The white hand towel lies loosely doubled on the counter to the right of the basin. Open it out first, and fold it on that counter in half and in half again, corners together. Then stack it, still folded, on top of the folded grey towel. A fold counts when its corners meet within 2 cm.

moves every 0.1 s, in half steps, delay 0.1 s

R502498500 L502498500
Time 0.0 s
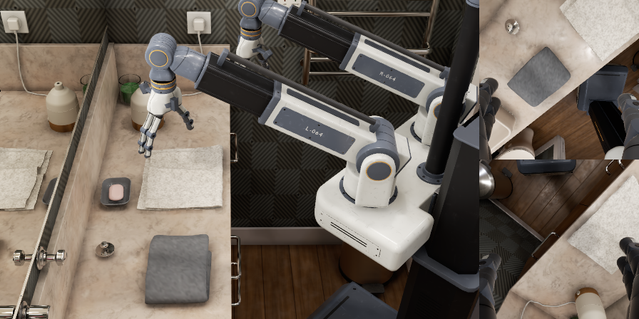C538 R509748657500600500431500428126t500425646i512574647m488574647e533695650 L457736568500600500570500571126t500575645i512426647m488426647e480684565

R502502500 L502502500
R502514500e500516500 L502514500e500516500
R502530498e500534500 L504528499e502532500
R504544499e502548500 L504544499e502546500
R502552500e502554500 L502552500e502554500
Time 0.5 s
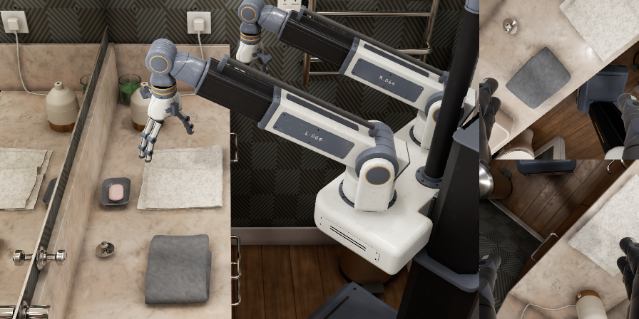C538 R509753657500600500431500428126t500425646i512574647m488574647e533699650 L457740568500600500570500571126t500575645i512426647m488426647e480688565

R502558500e500558500 L502558500e500558500
R502548500e500548500 L502546500e500548500
R504536499e502540500 L502536498e500538500
R504534501e500538500 L502534498e500538500
R502540500e500544500 L504540501e500544500
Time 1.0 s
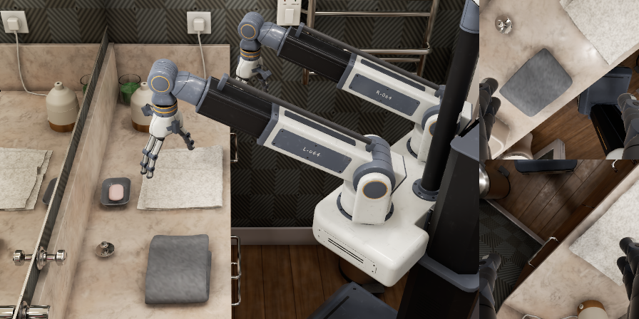C538 R509767657500600500431500428126t500425646i512574647m488574647e533714650 L457754568500600500570500571126t500575645i512426647m488426647e480703565

R502538500e500542500 L502538500e500542500
R502528498e500532500 L502526500e500530500
hold
hold
hold
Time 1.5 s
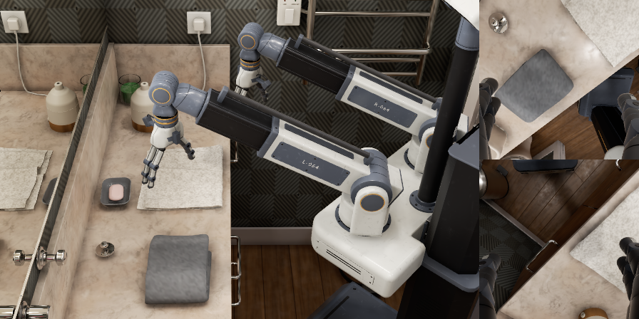C538 R509773657500600500431500428126t500425646i512574647m488574647e533720650 L457760568500600500570500571126t500575645i512426647m488426647e479709565

R502500500
L502500500
R500500500500502502500t500504500i500496500m500496500 L502500500t500496500i500504500m500504500
R490502500497514504500t500512500i500488500m500488500 L500506508500496500500t500488500i500512500m500512500
R478506499497526505500 L497512514500492502500t500488500i500512500m500512500
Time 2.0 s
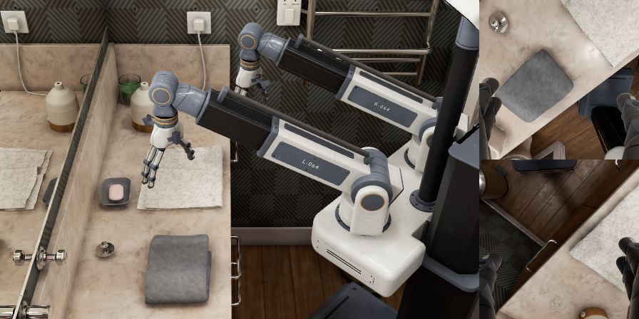C538 R509773657499600500430499429126t500427646i512571647m488571647e533720650 L457761568500600500570500572126t500573646i512428647m488428647e479709565

R467510499496534507500t500510499i500489499m500489499 L492516519500488502500t500490500i500511500m500511500
R464512496496536509500t500507499i500490499m500490499 L492518521500488502500t500493500i500511500m500511500
R464512496494538511500t500506500i500489500m500489500 L492518521500488500500t500494500i500511500m500511500
R465512499494538511500t500506500i500488500m500488500 L493518521500488500500t500494500i500511500m500511500
R465512499494538511500t500506500i500487500m500487500 L492518521502486502500t500494500i500511500m500511500
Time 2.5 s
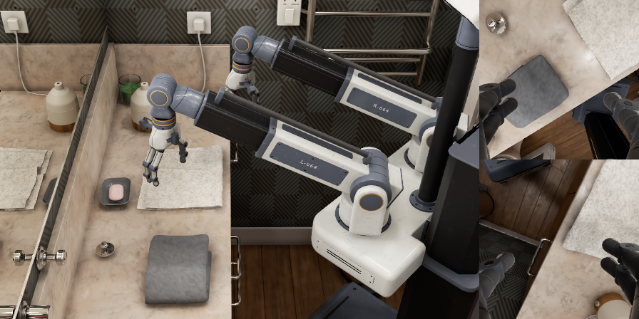C538 R499777657490599497410490457092t500443646i512551647m488551647e528723652 L454766573500600500561500579092t500557646i512448647m488448647e477714569

R466510497494538511500t500507500i500488500m500488500 L492518521502486502500t500493500i500511500m500511500
R466510497496538511500t500508500i500488500m500488500 L493518521500488502500t500492500i500511500m500511500
R465510499496538509500t500509500i500488500m500488500 L493518521500488502500t500491500i500512500m500512500
R464512498494536509500t500509500i500488500m500488500 L492518521500488502500t500491500i500512500m500512500
R464512496494536511500t500509500i500488500m500488500 L492518519502488500500t500491500i500512500m500512500
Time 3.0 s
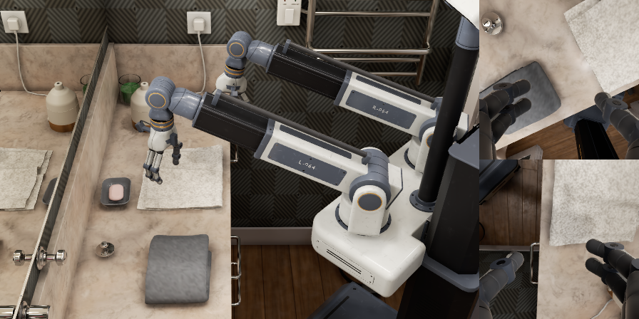C538 R489780656481598497402481490062t500454646i512534647m488534647e524727652 L452772579498600500552501586064t500546646i512465647m488465647e476719574

R466512497496538511500t500509500i500489500m500489500 L492518521502488500500t500492500i500512500m500512500
R466510497496538511500t500512500i500495500m500495500 L493516521500488502500t500489500i500506500m500506500
R464510496494538511500t500512500i500496500m500496500 L493518521500488502500t500488500i500506500m500506500
R464512496494538511500t500512500 L492520521500488502500t500488500
R462516496492536511500t500503499i500496499m500496499 L492522521500488502500t500497499i500504499m500504499
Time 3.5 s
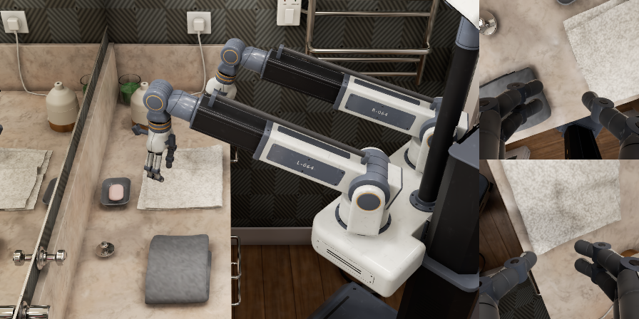C538 R479783656472596499406473521039t500468646i512524647m488524647e521730650 L449777584498600500543501590040t500532646i512475647m488475647e474722578

R462518496490536510500t500512496i500489497m500489497 L491524523500490502500t500487496i500511497m500511497
R460520498487536512500t500502500i500499500m500499500 L491528523500492500500t500496499i500502499m500502499
R458524497487534514500t500512497i500493498m500493498 L491532525500492500500t500487497i500507498m500507498
R458526497485534513500t500499502i500505502m500505502 L491534525500494502500t500501501i500495501m500495501
R458526497483532513500 L491536525500494502500t500502501
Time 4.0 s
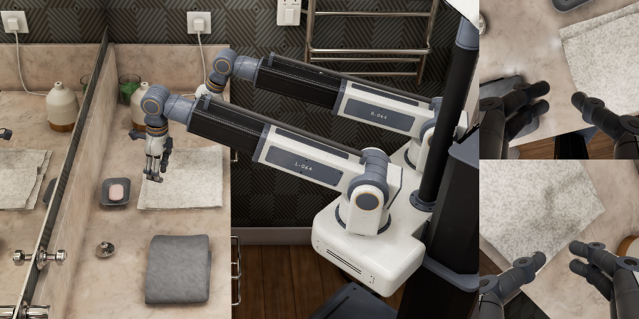C538 R468789655463593500421469552021t500479644i512518645m488518645e515736649 L446785590497600499535501594020t500520644i512483645m488483645e472728583

R456528497483532513500 L489536524502494502500t500505502
R456528497483532515500 L488536526502494502500i500497501m500497501
R456528497483534515500 L490536527500496502500
R458528497483534515500 L490536527500496502500
R456528497483532513500 L491536525500494502500
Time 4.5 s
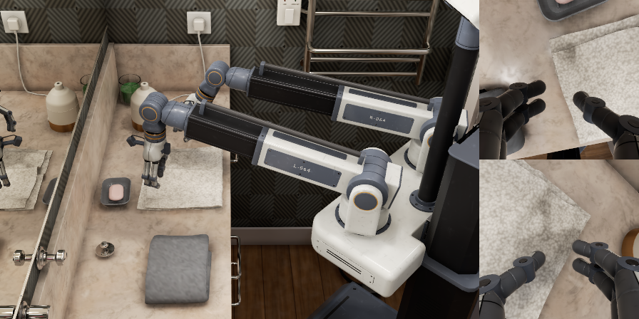C538 R454798654451587498447472580029t500476645i512522647m488522647e509747650 L443796597496600499530502595030t500524645i512477647m488477647e469738590

R456528495483532513500 L491534525500494502500
R456526495483532513500 L491534525500494502500
R458526495483532515500 L491534525500494502500
R462524498485528513500 L491532523
R470520498488524510500 L494524519500496502500
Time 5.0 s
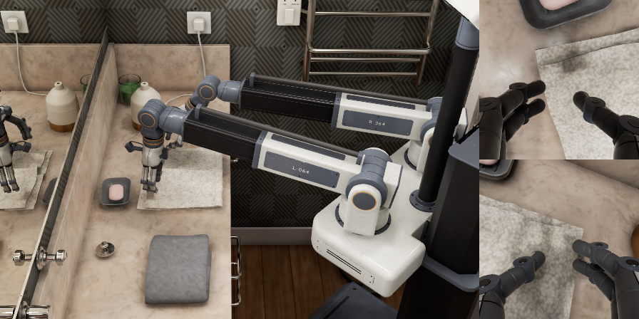C538 R442806654442581500474481595029t500476645i512522647m488522647e503757648 L440806604495600498525503597030t500524645i512477647m488477647e466746596

R484508499492514507500 L498512510
L502502502
hold
hold
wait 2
L502494498
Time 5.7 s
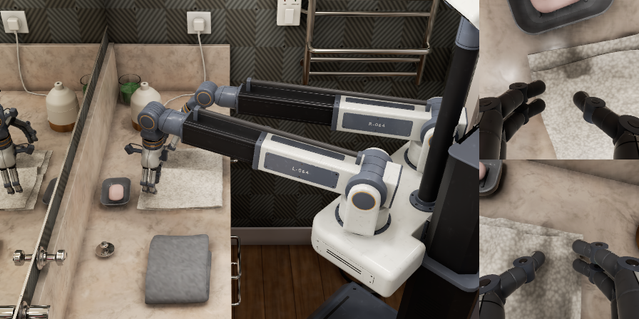C538 R440807654440580501480484597029t500476645i512522647m488522647e502759647 L439808605495600498524503597030t500524645i512477647m488477647e466748597

R504494499 L504492499
hold
hold
hold
R506516499500500498500 L507516504
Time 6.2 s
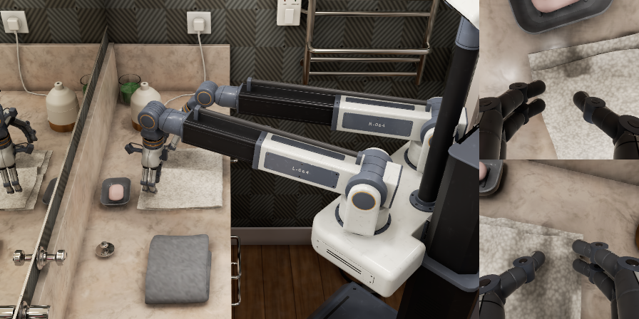C538 R440807653440580501480483597029t500476645i512522647m488522647e502759647 L439807605495600498524503597030t500524645i512477647m488477647e466748597

R509534496499498494500 L511536506
R509544496 L511544506500498500500
R507538497501498496500 L509540504
R504534499 L506532501
R502526498 L504528501
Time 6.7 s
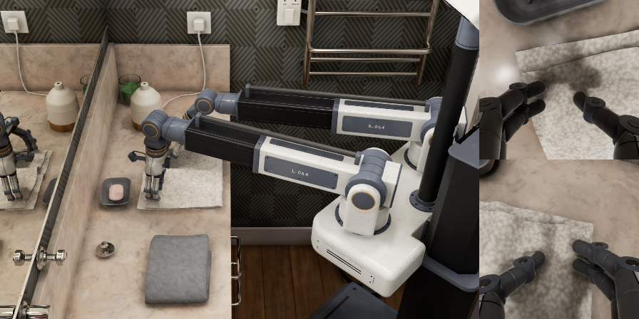C538 R442817653443582501478484596029t500476645i512522647m488522647e501766647 L441817606495600498523503597030t500524645i512477647m488477647e468756598

R502514498 L502514500
Rm500501500
hold
L502500500
Rt500498501
L502502500
Rt500497501 L502502500
L502502498
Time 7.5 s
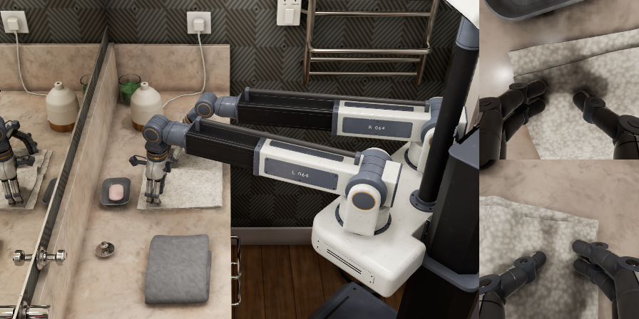C538 R442818653442582500478484596028t500477645i512522647m488523647e501767647 L441820606495600498523503597030t500524645i512477647m488477647e468758598

hold
Rt500497501 L502502500
Rm500500499 Lm500499500
R504504501500502498500t500496501 L502502500500502500500
R518504502500510492500 L504502503500510500500i500499500
R532504503499518484500 L503502505500518500500
R543504501499524477500m500500501 L505502507500524500500t500501501
R545504501499528475500 L504502509500528500500t500502501
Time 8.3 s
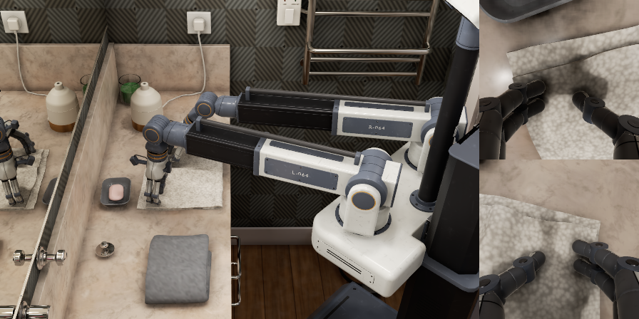C538 R446818653449586504486486598029t500476645i512522647m488523646e502765645 L441820606494600499531503595030t500523645i512476647m488477646e468758598

R547504502497530475500 L504502511500530500500
R549504502495530474500 L505502513500530500500
R551504501495530474500 L505502515500530500500t500503501i500501500
R551504499495530476500 L505502515500532500500
R549504498492532478500t500497502 L506502518500532498500t500504501m500501501
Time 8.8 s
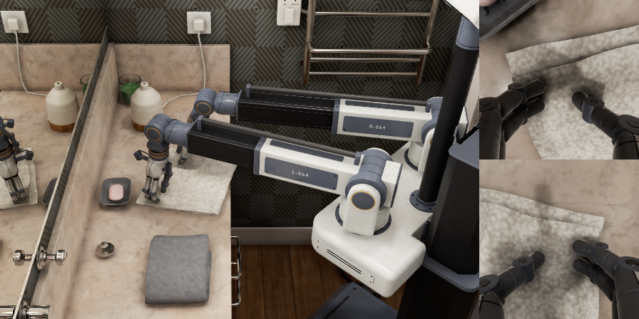C538 R458818653469594511509491599029t500476645i512522647m488523646e501761642 L442820609494600500555503584029t500523645i512476647m488476646e469758600

R549504498490532478500 L506502518500532498500
R550504496490530478500 L508502520500532500500i500501500
R550504496490530479500 L508502520500532500500
R552506495492534482500 L510502522500532500500
R553504493493536486500t500498500 L511502525500534500500t500503501
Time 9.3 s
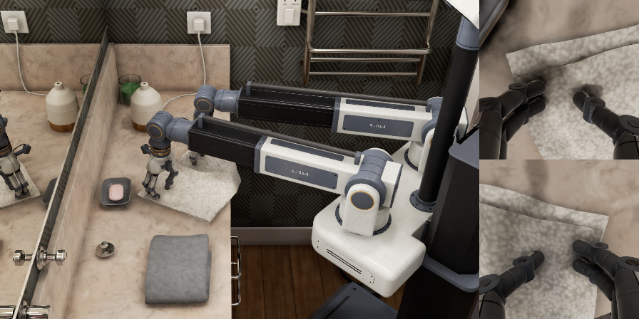C538 R470818652489599508534496594030t500475646i512522647m488522646e502759643 L444820614495600502576503565030t500524645i512477647m488477647e470758603

R555502489492534488500 L513498527500536500500
R553494491494532491500t500499500i500501500m500502501 L511492527500534500500
R536470495497522495500t500499500 L506468520500522500500t500503501
R513446505500510498500 L498444512m500499499
R495436522507502506500t500501500 L481436514t500499500
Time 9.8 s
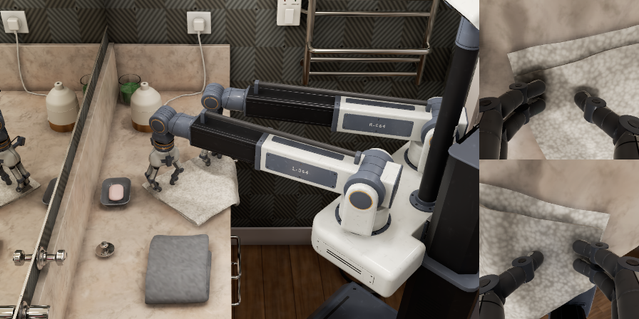C538 R481815650497600505556497583032t500474646i512523647m488523647e508754642 L445816619495600503589503545032t500526646i512477647m488478647e471754607

R486442538511500508500t500502499m500500499 L465446519t500498499
R486454538511500508500m500499499 L465458521
R490468529509500506500 L474470515t500498499
R497480514 L488482508
R501492504502500502500
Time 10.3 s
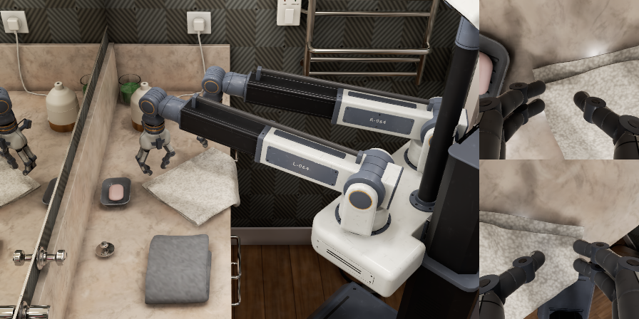C538 R478804658492599513557494582030t500476645i512523647m488523646e508746645 L438805624495600503589503545030t500524645i512477647m488477646e463746611

hold
hold
hold
hold
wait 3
R496512507500498500500 L497514505
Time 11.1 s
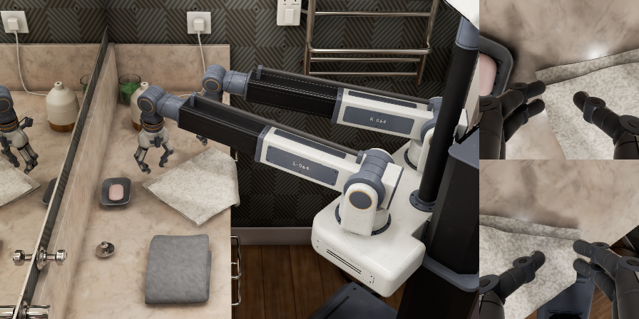C538 R478803658491599513557494582030t500476645i512523647m488523646e508746645 L438805624495600503589503545030t500524645i512477647m488477646e463746611

R489530514500496500500 L489530512500498500500
R484544519500494500500 L484544517500496500500
R484546517500492500500 L484546517500496500500
R489544514 L489544514
R494536509500496502500 L494536509500498502500
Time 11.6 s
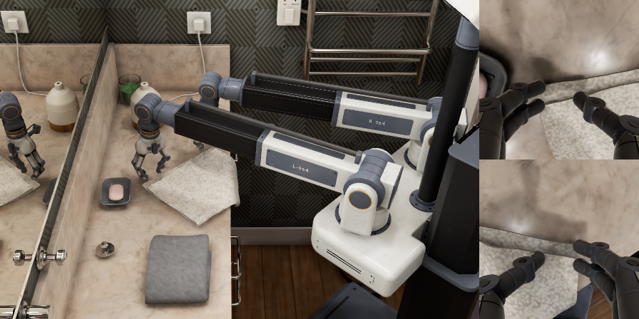C538 R474813662491599512553494585030t500476645i512523647m488523646e505753648 L434815627496600503588503547030t500524645i512477647m488477646e460753614

R499530504 L499528504
R502522500 L500522500
R502512500 L502512498
L502504498
Lm500500501
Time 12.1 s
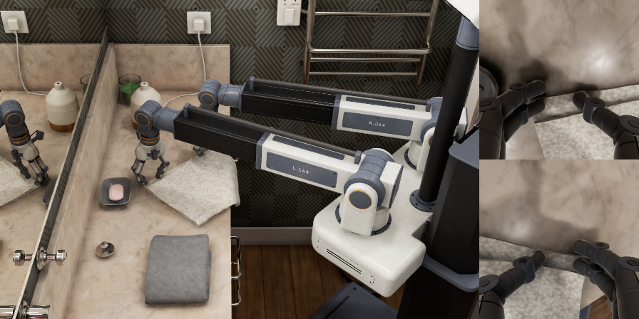C538 R473819663490599512552495585030t500476645i512523647m488523646e504759650 L434820628495600503588503547030t500523645i512477647m488477646e459759615

L500504500500500500500t500501501
Rt500503501i500495500m500497501 Lt500498501i500504500m500503501
R498502498500496498500t500504501i500494500m500496501 L504504501500504500500t500497501i500505500m500505500
R497502495502492498500t500504500m500495500 L505504503500508500500t500496500m500505500
R497502495502490498500t500505500i500494500m500494500 L505504505500510502500t500495500i500505500m500506500
R497502495503488496500t500505500i500494500m500494500 L507504506498512502500t500495500i500505500m500505500
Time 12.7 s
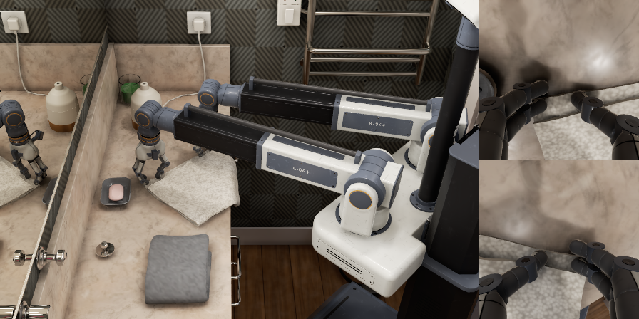C538 R473819662490599512549494587022t500480645i512518647m488519647e504759649 L434820628495600503590503544023t500521645i512482647m488481647e459759615

R497502495503486496500t500505500i500494500m500495500 L507504506498514502500i500505500m500505500
R495502495503484496500t500505500i500494500m500494500 L507504504498516502500t500496500i500505500m500505500
R497502495503482496500t500505500i500494500m500494500 L507504504498518502500t500496500i500505500m500505500
R497502493503480496500i500494500m500494500 L507504506498522502500i500505500m500505500
R497502493503474495500t500504500i500494499m500494499 L507504506498526502500t500497501i500505500m500505500
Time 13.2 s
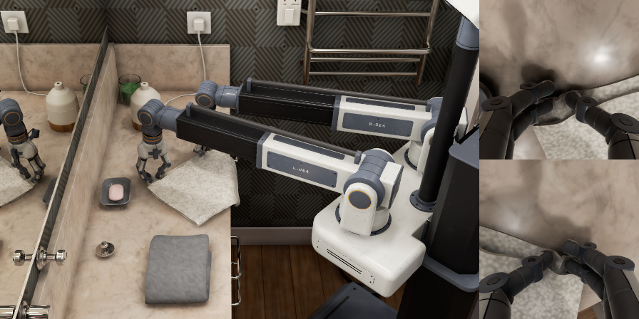C538 R472819661491599513538491592008t500486645i512510647m488512647e502759648 L436820630495600502594504533010t500514645i512488647m488487647e461759617

R495502493503472495500t500504500i500494499m500494499 L507504504498530502500t500497501i500505500m500505500
R497502495503474495500t500504501i500494500m500494500 L507504504498526502500t500497501i500505500m500505500
R499502496503482496500t500504500i500495500 L506504501498518502500t500497501i500505500m500505500
R500502498502490498500t500505500i500496500m500494500 L502504500498510502500t500496501i500505500m500505500
Rt500506500m500498499 Li500505500m500501500
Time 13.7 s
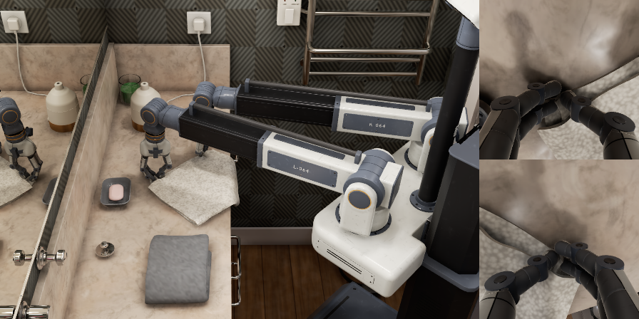C538 R471819660492599514517488598000t500491646i512502647m488508648e500759646 L437820631493600501599506512000t500509645i512495647m488492647e463759618

Rt500502499m500496498 L500506500500502500500t500495498i500504498m500506498
Rt500514493i500489495m500486494 L500506500t500482491i500514493m500517493
Rt500525485i500480489m500476488 Lt500472482i500522487m500526487
Rt500532478i500475484m500470483 Lt500469480i500523486m500528485
Rt500531479m500471484 Lt500471480
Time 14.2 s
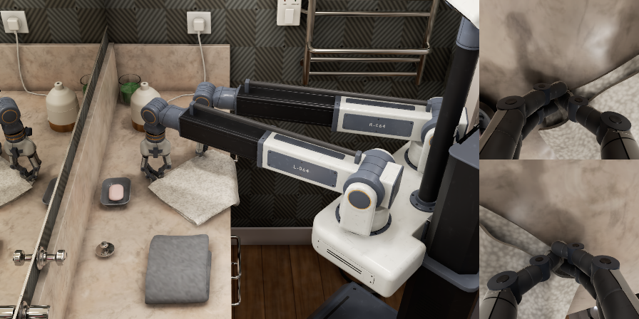C538 R470819660492599514516487598000t500494645i512498646m488507648e500759646 L437820631493600501599507511000t500506645i512502645m488494647e463759618

Ri500479486 Lm500526485
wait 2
R500500498498502500500 L502502498500498500500
R502492498495512503500 L502492498502488498500
R502482500492526507500 L502482498506476499500
R502474500492534511500 L502472498508470500500
R502470500490538510500 L502466498508468502500
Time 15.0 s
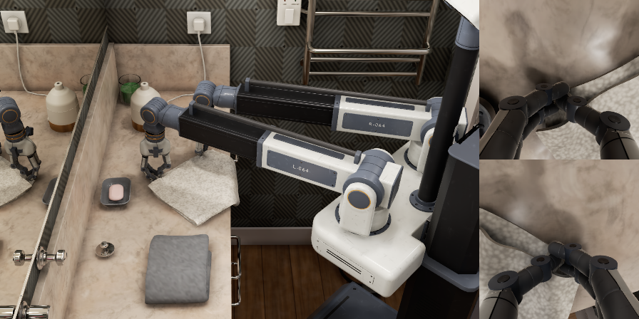C538 R470817660491599512528491596000t500495645i512496645m488506647e501757647 L437819631493600503597506522000t500504644i512503645m488494647e463757617

R504468499490538510500 L502464498508466502500
R504468501490538510500 L502466498508466502500
R504470501490538510500 L502466498508466500500
R502468498489538512500 L502464498508468500500
R504460493489536514500 L501456496508470502500
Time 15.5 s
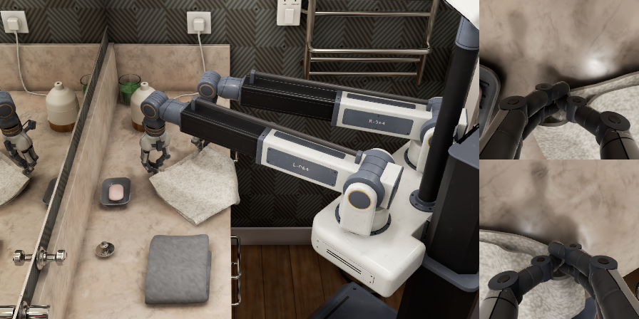C538 R470810660485599507559504581000t500495645i512496645m488506647e505751650 L437811631492599508587503550000t500504644i512503645m488494647e464750614

R505450485490530516500 L502448490509474504500
R511434470492516519500 L502430480512486509500
R512418451493502523500 L500416469514500513500
R514408442495494525500 L500408461513512517500
R515406438494490527500 L500406461512516519500
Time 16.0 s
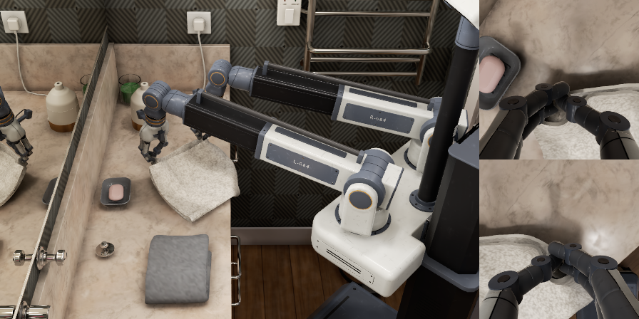C538 R472794652469595502569521570000t500495645i512496645m488506647e517738644 L436794626484597516580503560000t500504644i512503645m488494647e470736604

R515404438494486527500 L498404461512516519500
R516404436496486528500 L498402461514518519500
R516404436496486528500 L498404459514518519500t500473482
R516406436495486525500 L499406457512516519500
R514408433491486523500 L502408453513514517500
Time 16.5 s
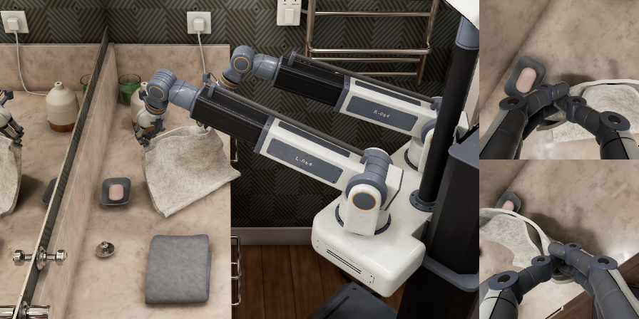C538 R475770635447585494553538576000t500495645i512496645m488506647e532724634 L435770616471591531587511548000t500504644i512503645m488494647e476720588

R511410429490488518500 L503410449513514517500
R510414424488488516500 L503412446513512517500
R510416424488488516500 L504414444512512519500
R510416424488488516500 L504416442512512519500
R510414424487488514500 L504416442510510519500
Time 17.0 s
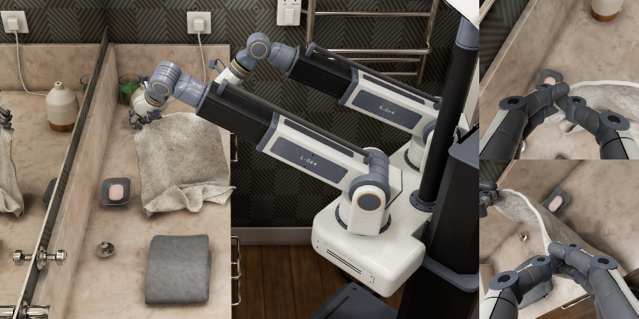C538 R477747616436574481538552577000t500495645i512496645m488505647e539711625 L435747603462581545589520540000t500504644i512503645m488494647e481707569

R508414422487488514500 L504416442511510517500
R508416422487488514500 L504416442513512517500
R510416422488488516500 L504416442513512517500
R510416424489488514500 L504416442512510519500
R508418422487488512500 L505418438511510517500
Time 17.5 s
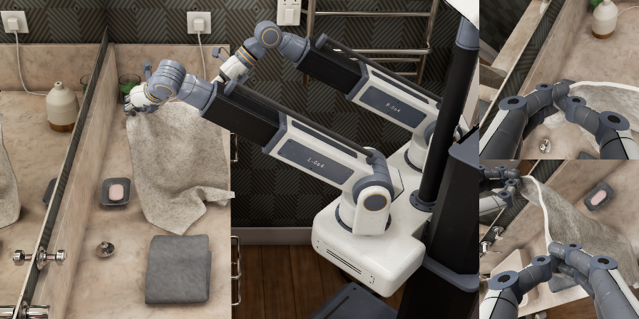C538 R478726596430563467523563574000t500495645i512496645m488505647e543698615 L435726588455569557589530534000t500504644i512503645m488494647e484695551

R507420418488490510500 L506420434511508515500
R507420418490492510500 L505422429511506515500
R508422416490492508500 L507422428509506514500
R508422416490492508500 L507422426510504512500
R508424416490492508500 L507424426510504512500
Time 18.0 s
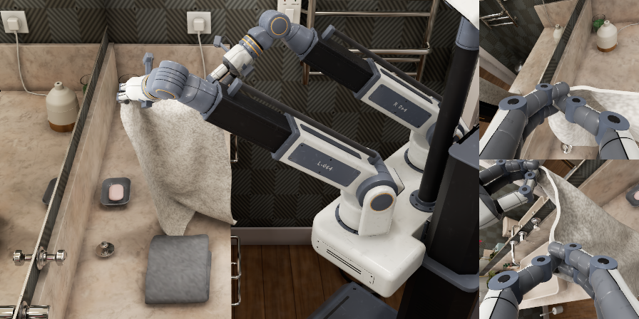C538 R479707576429555457513571570000t500495644i512496645m488505647e543688605 L435707572451558565587538532000t500503644i512503644m488495647e485686536

R508428422491492506500 L506428432510504512500
R506436432491494506500 L507436438508504510500
R505450448493496505500 L506450454507504508500
R505464464495496503500 L505464468505502507500
R504480482 L503480484
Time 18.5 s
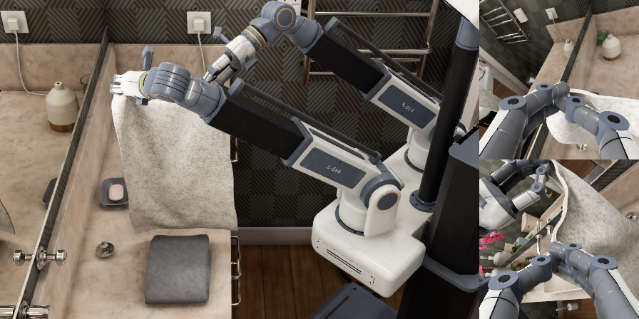C538 R480690556429548449505576565000t500495644i512496645m488505647e543676592 L436690554449548571584544532000t500503644i512503644m488495647e486675517

hold
R504498503500500502500
R504498503
hold
hold
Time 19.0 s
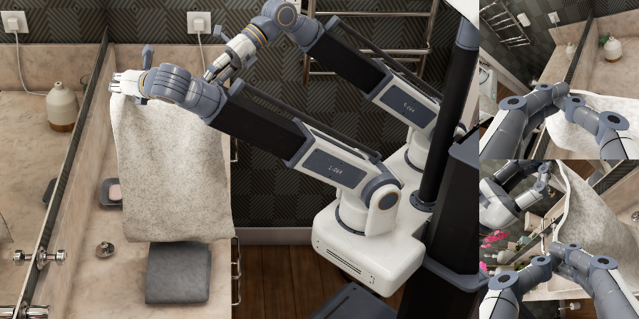C538 R480688555429547448504576564000t500495644i512496645m488505647e543676591 L436688553448547571584544532000t500503644i512503644m488495647e487675516

L504498503
L503498505
R504498503 L503496505
hold
hold
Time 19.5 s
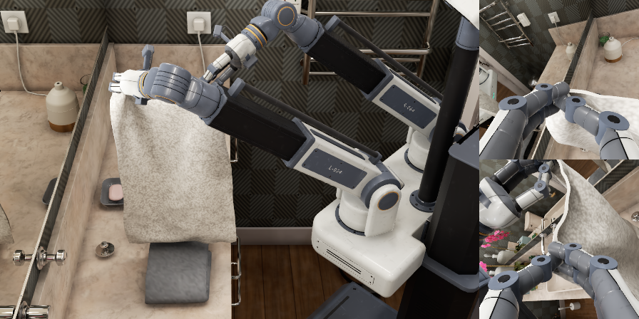C538 R480688555429547448504576564000t500495644i512496645m488505647e543676591 L436688553448547571584544532000t500503644i512503644m488495647e487675516

hold
hold
hold
hold
hold
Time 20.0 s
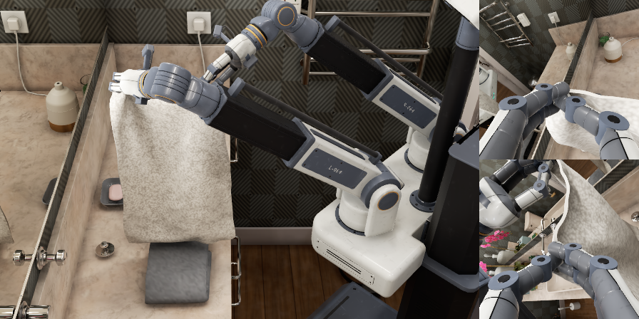C538 R480688555429547448504576564000t500495644i512496645m488505647e543676591 L436688553448547571584544532000t500503644i512503644m488495647e487675516

hold
hold
hold
hold
hold
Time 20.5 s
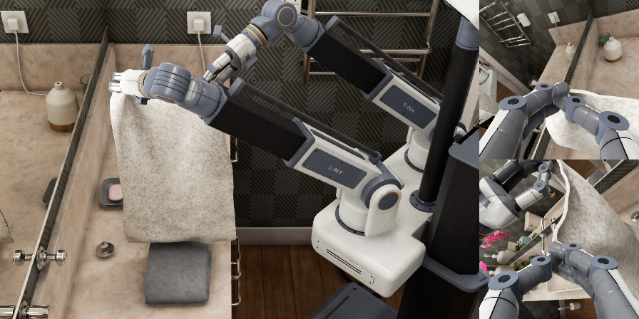C538 R480688555429547448504576564000t500495644i512496645m488505647e543676591 L436688553448547571584544532000t500503644i512503644m488495647e487675516

hold
hold
hold
hold
hold
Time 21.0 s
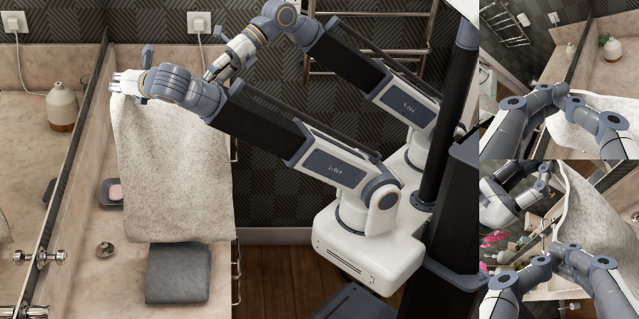C538 R480688555429547448504576564000t500495644i512496645m488505647e543676591 L436688553448547571584544532000t500503644i512503644m488495647e487675516

hold
hold
hold
hold
hold
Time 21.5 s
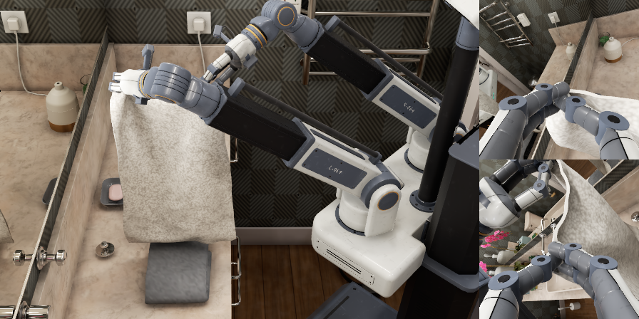C538 R480688555429547448504576564000t500495644i512496645m488505647e543676591 L436688553448547571584544532000t500503644i512503644m488495647e487675516

hold
hold
hold
hold
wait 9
R499518514 L501516513
